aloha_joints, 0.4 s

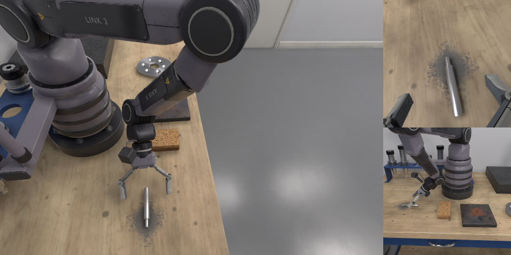R joints 31 73 145 39 -73 -146, 175 -247 938, 2 -72 -70, -100 -2 -1, 92. Camera 222 -444 1430, 14 62 -77, 99 -13 7
[0.547, 1.280, 2.537, 0.681, -1.269, -2.548, 1.00]

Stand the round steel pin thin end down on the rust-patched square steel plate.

[0.552, 1.322, 2.505, 0.684, -1.273, -2.535, 0.51]
